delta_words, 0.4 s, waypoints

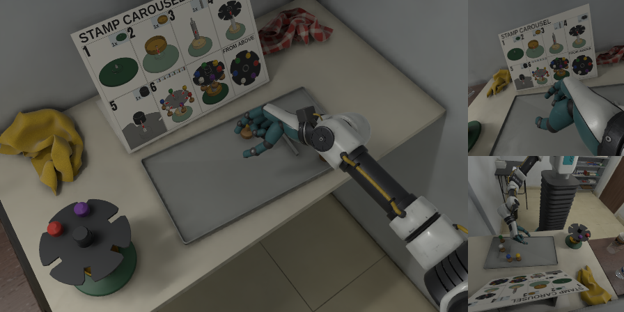R 34 758 499, -75 62 -23, -28 1 96, 30, tips 14 16 125, 15 78 125, 6 44 74, -10 40 66, -22 39 59. Base. Camera 885, 1 85 52, 100 -2 0

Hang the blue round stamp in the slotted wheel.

R right 150 down 27 away 76 tipaway 1 cw 16 tipright 1 close 1t500500500i500500500m500500499r500500500l500500500 B500500500
